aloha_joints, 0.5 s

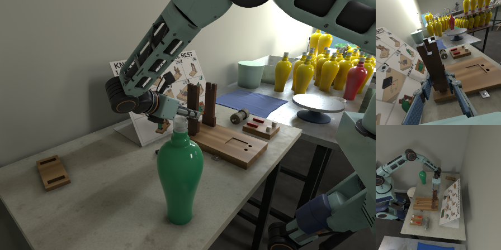R joints -12 64 -12 75 -42 83 -39, 514 -173 117, -38 -81 -45, -90 43 0, 39. Torso joints 356. Base. Camera 346 504 420, 22 -87 -45, -97 -26 2
[-0.215, 1.118, -0.205, 1.313, -0.729, 1.453, -0.683, 0.28, 0.356, 0.000, 0.000, 0.000]

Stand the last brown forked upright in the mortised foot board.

[-0.212, 1.160, -0.203, 1.294, -0.726, 1.437, -0.668, 0.21, 0.356, 0.000, 0.000, 0.000]
